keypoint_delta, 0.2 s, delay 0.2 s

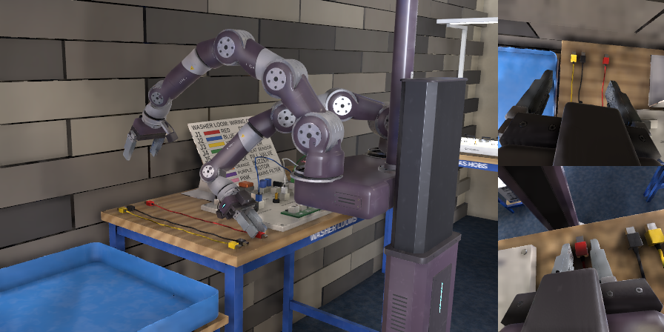R 30 477 1425, 60 62 -51, -65 0 -76, 30. L -329 290 1599, -38 84 39, 72 0 69, 85. Base. Camera 479, 0 20 98, 100 -1 0

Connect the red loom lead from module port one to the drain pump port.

R500501500481500477520500522 L500500500
